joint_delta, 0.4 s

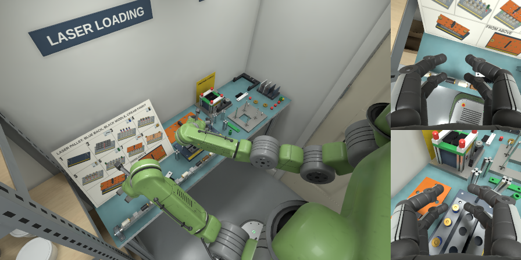R joints -31 27 47 18 89 110 -38, 666 -91 74, 43 -70 -57, -85 -53 2, 38, tips 19 -27 146, 18 27 146, -18 22 146, -18 -22 146. L joints 21 -24 88 67 138 126 -138, 532 359 166, 48 14 -87, 28 -96 1, 30, tips 18 23 147, 18 -23 147, -18 -23 147, -18 23 147. Torso joints 687. Base. Camera 151 381 874, 48 -40 -78, -64 -77 0

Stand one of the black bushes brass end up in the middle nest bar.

R513461631513611672419484t500505499i500492498m500495499r500506499 L500499500501500500500501t500501500i500500500m500500500r500500500 B500500500
